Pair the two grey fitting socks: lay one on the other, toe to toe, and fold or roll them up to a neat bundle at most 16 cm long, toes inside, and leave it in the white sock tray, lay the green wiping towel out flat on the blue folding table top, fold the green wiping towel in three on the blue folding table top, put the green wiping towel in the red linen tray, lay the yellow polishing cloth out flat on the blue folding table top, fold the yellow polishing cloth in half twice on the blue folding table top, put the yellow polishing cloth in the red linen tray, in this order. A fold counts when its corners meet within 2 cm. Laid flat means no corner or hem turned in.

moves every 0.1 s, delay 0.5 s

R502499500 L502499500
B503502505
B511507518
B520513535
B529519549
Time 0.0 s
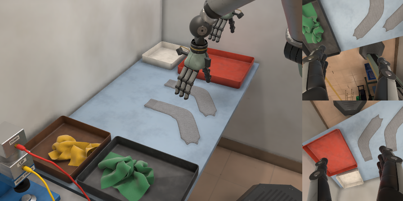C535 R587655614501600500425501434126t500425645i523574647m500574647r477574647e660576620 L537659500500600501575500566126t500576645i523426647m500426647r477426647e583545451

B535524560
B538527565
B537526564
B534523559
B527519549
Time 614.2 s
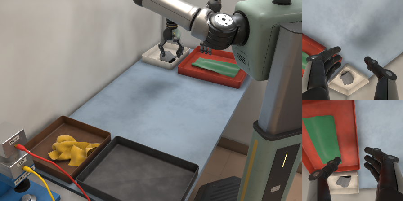C535 R568689639501600501452501412060t500460645i523538646m500538646r477538647e632590633 L515689620500600500401500489059t500539645i523462646m500462647r477462646e482594551

B471546578
B472544575
B474542570
B477539564
B480534556
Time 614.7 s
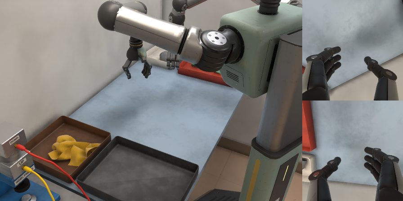C535 R519689593501600501480501402060t500460645i523538646m500538646r477538647e581590606 L474689560501600500408501460059t500539645i523462646m500462647r477462646e462594484

B483529549
B486524540
B489518531
B493513521
B497506510
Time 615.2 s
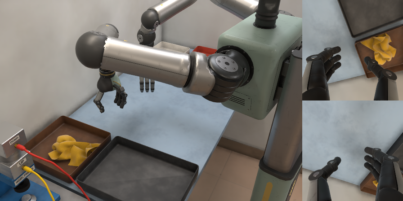C535 R488689542501600502506502400060t500460645i523538646m500538646r477538647e546590573 L454689498501600501422501437059t500539645i523462646m500462647r477462646e462594424

R501500502
hold
hold
hold
hold
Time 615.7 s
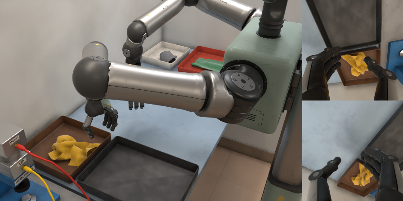C535 R479689516500600502518502402060t500460645i523538646m500538646r477538647e535590557 L450689468500600501430501428059t500539645i523462646m500462647r477462646e466594401

hold
hold
hold
hold
R501500500 L501500500
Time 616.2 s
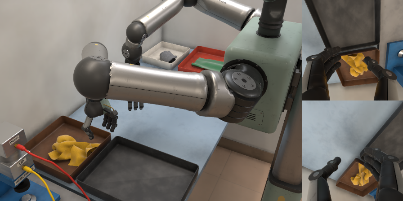C535 R479689517500600501518501402060t500460645i523538646m500538646r477538647e535590557 L450689469500600500430501428059t500539645i523462646m500462647r477462646e466594401

R497503496 L497503500500501500500
R492507492 L492507501500502500500
R485512488 L486513502500504500500
R480516485 L480516503500505500500
R479517485 L479517502500506501500
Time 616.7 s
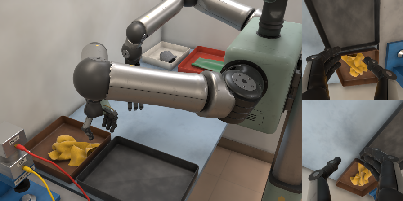C535 R479689517500600501518501402060t500460645i523538646m500538646r477538647e535590557 L450689469500600500430501428059t500539645i523462646m500462647r477462646e466594401

R479516485500499501500 L480517502500506501500
R479516484 L481517502500506501500
R480516485 L482517503500505500500
R484513488 L486514503500504500500
R489508491499500501500 L490509503500503501500
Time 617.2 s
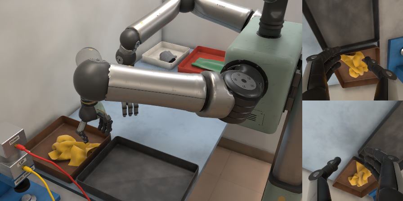C535 R471696511501600501518501402060t500460645i523538646m500538646r477538647e528596547 L442695470501600500426501433059t500539645i523462646m500462647r477462646e465598405

R495503496 L496504501
R500500499 L500500501
hold
hold
Lt500498500i500502500m500502500r500502500
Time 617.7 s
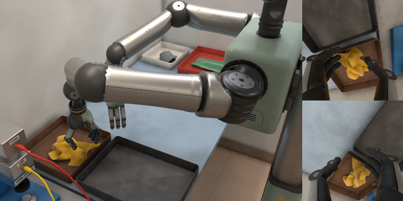C535 R460704503501600501519501402060t500460645i523538646m500538646r477538647e522604533 L432705471501600500420501440059t500539645i523462646m500462647r477462646e463602411

L500500501t500495500i500505500m500505500r500505500
L499502502t500491500i500509500m500509500r500509500
L499503503t500489500i500511500m500511500r500511500
L499502503i500507500m500507500r500507500
L499502502t500496500i500502500m500502500r500502500
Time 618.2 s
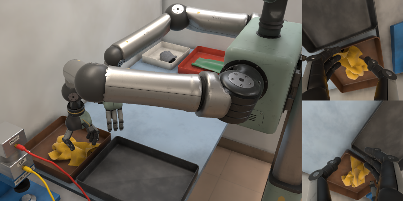C535 R459705502500600500519501402060t500460645i523538646m500538646r477538647e522605532 L431705471500600500419500441059t500539645i523462646m500462647r477462647e463603412

L498503502499499500500t500499500i500501500m500501500r500501500
L498504502t500497500i500504500m500504500r500504500
L499503503i500501500m500502500r500501500
L499503503t500492498i500503499m500504499r500503499
L499503502t500498500i500502500m500502500r500502500
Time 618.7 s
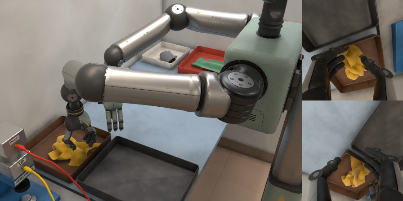C535 R459705503500600500519501402060t500460645i523538646m500538646r477538647e522605533 L430707472500600500419500441039t500529645i523472646m500473647r477473647e463604414

L498503502500499500500t500498500
L498503502t500495499i500503500m500503500r500504500
L499503502t500500501i500501500m500501500r500501500
L499503502
L499503502
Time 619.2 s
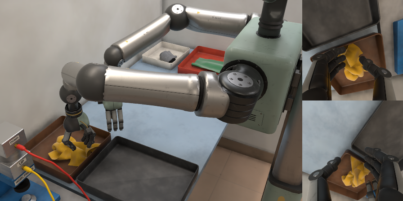C535 R459705503500600501519501402060t500460645i523538646m500538646r477538647e522605532 L428710473501600499420500440030t500524644i523475646m500476646r477475646e463606417

L499504502
L499504502500499500500t500501500
L499503503
L499503503
L499504502
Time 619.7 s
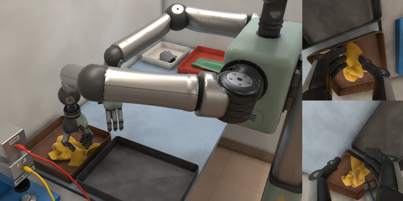C535 R459705502500600501519501402060t500460645i523538646m500538646r477538647e522605532 L427712474501600499420500439029t500524645i523477646m500478646r477477646e463607419

L500504502
L499503502
L499503502500499501500
L500503502
L500504502
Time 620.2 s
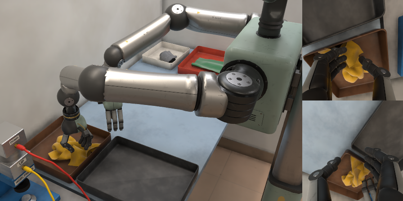C535 R459705502500600501519501402060t500460645i523538646m500538646r477538647e522605532 L425715476501600499421500439029t500525645i523477646m500477646r477477646e463609422

L499504502
L499504501
L500503501
L500504502
L500504502
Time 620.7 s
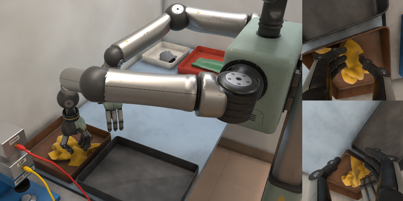C535 R459705502500600501519501402060t500460645i523538646m500538646r477538647e522605532 L424717477500600499421500438030t500525645i523477646m500477646r477477646e463611424

L501504501
L501504501
L500504501
L500504501
L501504500
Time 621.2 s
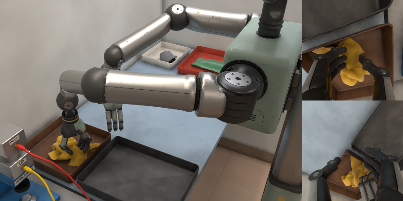C535 R459705502500600501519501402060t500460645i523538646m500538646r477538647e522605532 L423720477500600499422500438030t500525645i523477646m500477646r477477646e463613426

L502505500
L502505500e501503507
L502504500
L502504500
L502505500
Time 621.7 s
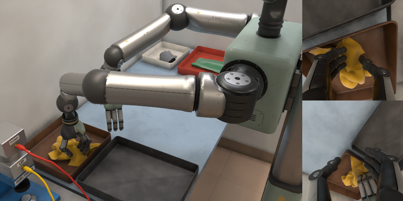C535 R459705502500600501519501402060t500460645i523538646m500538646r477538647e522605532 L422723478500600499421500438030t500525645i523477646m500477646r477477646e464616427

L501504501
L501503501
L502502500
hold
hold
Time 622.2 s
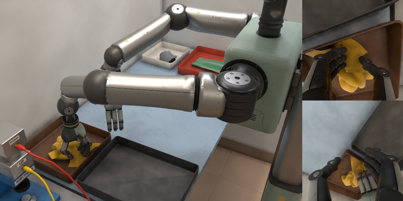C535 R459705502500600501519501402060t500460645i523538646m500538646r477538647e522605532 L423726478500600499422500438030t500525645i523477646m500477646r477477646e464617428

hold
L501499499500499500500
L501500497500498500500
L501500495500496500500
L501501494500495500500
L501501495500496500500
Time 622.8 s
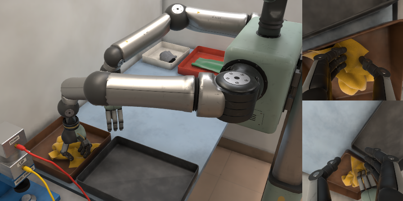C535 R459705502500600501519501402060t500460645i523538646m500538646r477538647e522605532 L423727478500600499421500438030t500525645i523477646m500477646r477477646e464618429

L501500497500497501500
L501499499
hold
L502499500
hold
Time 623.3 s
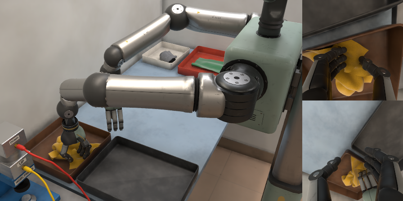C535 R459705502500600501519501402060t500460645i523538646m500538646r477538647e522605532 L422728476501600499425500433030t500525645i523477646m500477646r477477646e464619427

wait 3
L502500500
L502502500
L502504500500499499500
L502504500
L502503500
L502502500
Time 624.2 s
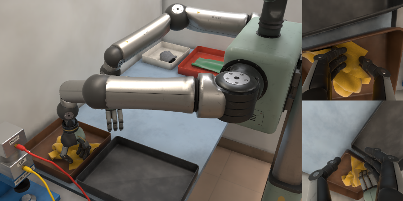C535 R459705502500600501519501402060t500460645i523538646m500538646r477538647e522605532 L422729475500600499427500432030t500525645i523477646m500477646r477477646e464619426

L502501500
hold
hold
hold
L501500500r500499501
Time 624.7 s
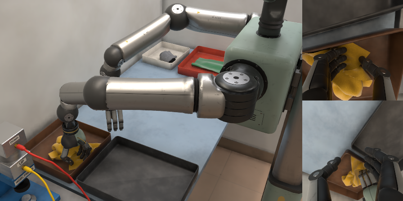C535 R459705502500600501519501402060t500460645i523538646m500538646r477538647e522605532 L422731475501600499427500431030t500525645i523477646m500478646r477477646e464620427

L501501500m500499501
hold
Lm500499500
L502501500
hold
L502501500500500500500
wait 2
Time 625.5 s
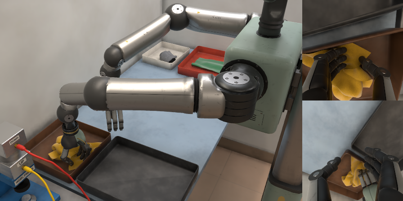C535 R459705502500600501519501402060t500460645i523538646m500538646r477538647e522605532 L422731475501600500427500431030t500525645i523477646m500477646r477477647e464621427

Lt500496500i500503500m500503500r500504500
Lt500494500i500504500m500504500r500505500
Lr500505500
L503501499t500495500i500504500m500504500r500505500
Lt500495500i500504500m500504500r500505500
L502502499t500495500i500504500m500504500r500505500
Lt500495500i500504500m500504500r500505500
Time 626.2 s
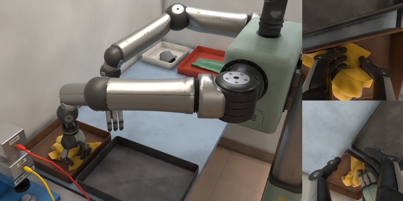C535 R459705502500600501519501402060t500460645i523538646m500538646r477538647e522605532 L422732476501600500427501431027t500524645i523478646m500478646r477479647e464621427

L502501499t500495500i500504500m500504500r500505500
Lt500495500i500504500m500504500r500505500
Lt500495500i500504500m500504500r500505500
Lt500495500i500504500m500504500r500505500
L502502500t500495500i500504500m500504500r500505500
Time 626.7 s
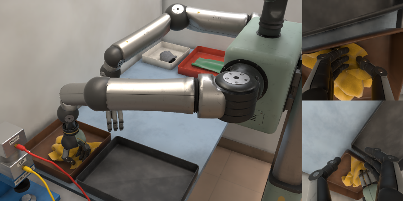C535 R459705502500600501519501402060t500460645i523538646m500538646r477538647e522605532 L422732475501600500427501431014t500516645i523484646m500484646r477485646e464621427

Lt500495500i500504500m500504500r500505500
L502501499t500497500i500505500m500505500r500505500
Lt500500499i500505500r500505500
Li500505500m500506500r500506500
L502502499i500506500m500502499
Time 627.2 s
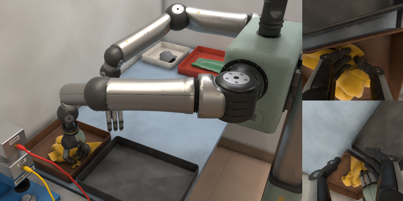C535 R459705502500600501519501402060t500460645i523538646m500538646r477538647e522605532 L422732475501600500427501432003t500510645i523489646m500490646r477491647e464621427

Li500506499
Lt500497499i500501499m500502499r500501499
Lt500494498i500501499m500505499r500502499
L502501499t500491496i500501498m500506498r500503498
Li500502499m500506498
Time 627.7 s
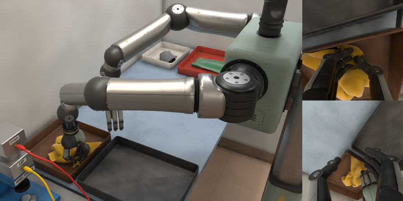C535 R459705503500600500519501402060t500460645i523538646m500538646r477538647e522605532 L422731476501600500427501432001t500512646i523495647m500493647r477498647e464621427

hold
Lt500492497
Lt500489495i500502499m500508497r500503498
Lt500488495i500503499r500504498
hold
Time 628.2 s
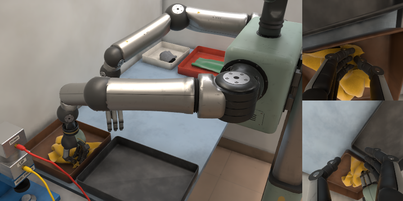C535 R459705502500600501519501402060t500460645i523538646m500538646r477538647e522605532 L422731475501600500427501432000t500511645i523498645m500493647r477500646e464621427

hold
hold
hold
hold
hold
hold
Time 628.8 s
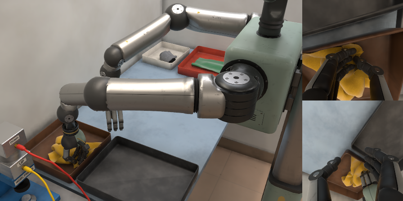C535 R459705502500600501519501402060t500460645i523538646m500538646r477538647e522605532 L422732475501600500427501431000t500510645i523501645m500492647r477503644e464621427

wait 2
L502500500
L502499500
hold
L502499499
L502498499
hold
L501498500
L501497500
L501494500
L501493500
L501492500
L502492500
L502493500
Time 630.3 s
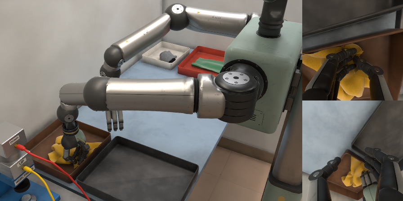C535 R459705502500600501519501402060t500460645i523538646m500538646r477538647e522605532 L422731475501600500427501431000t500509645i523501645m500492647r477503644e464621427

L502493500
L502493500
L502494500
hold
hold
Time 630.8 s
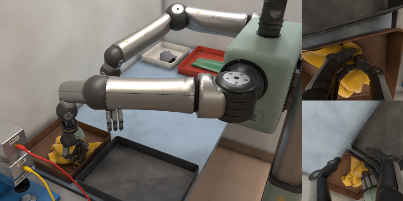C535 R459705502500600501519501402060t500460645i523538646m500538646r477538647e522605532 L422728475501600500427501431000t500509645i523501645m500492647r477503644e463618425

hold
hold
L502494500
L503489500500499500500
L504484500
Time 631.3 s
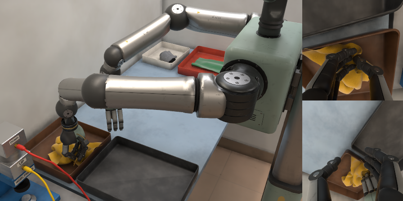C535 R459705502500600500519501402060t500460645i523538646m500538646r477538647e522605532 L422726475501600500427501431000t500509645i523501645m500492647r477503644e463617425

L505481500500498501500
L505479500
L505478500500498500500
L504479499499497500500
L504479500500497500500
L505478500500496500500
L505478500500496500500
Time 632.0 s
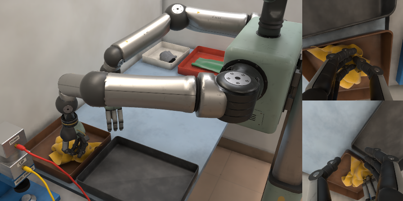C535 R459705502500600500519501402060t500460645i523538646m500538646r477538647e522605532 L424718475500600500429500430000t500509645i523501645m500492647r477503644e463612421

L506479499499496500500
L507479500500496500500
L508479501500496500500
L507480501500496500500e502489501
L506483502500496499500
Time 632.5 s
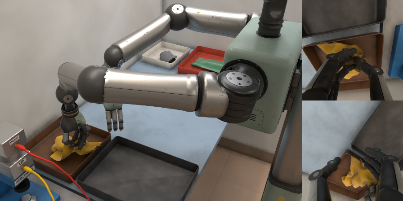C535 R459705502500600500519501402060t500460645i523538646m500538646r477538647e522605532 L425706475500600500434500425000t500509645i523501645m500492647r477503644e463606417

L505488501
L504494501500499500500
hold
hold
hold
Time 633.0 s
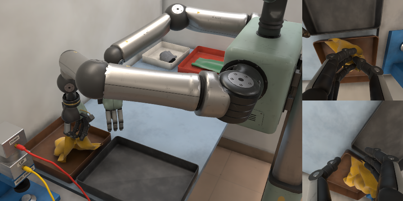C535 R459705502500600501519501402060t500460645i523538646m500538646r477538647e522605533 L428697475500600500439500421000t500509645i523501645m500492647r477504644e464601415

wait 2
R503499501 L502497500
R504498502 L503495500500499500500
R505497503500499500500 L503494501500498500500
R506497503 L504494502
R506498503 L504494502500499500500
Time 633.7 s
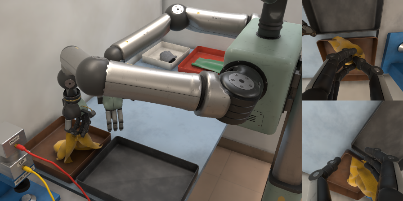C535 R459705502500600501519501402060t500460645i523538646m500538646r477538647e522605533 L429695475500600500440500420000t500509645i523501645m500492647r477504644e464600415

R505498502 L504494502500498500500e501495505
R505498502500499500500 L504494502
R506498502 L504494502500499500500
R506498503 L504494501500498500500
R505498503 L504494502
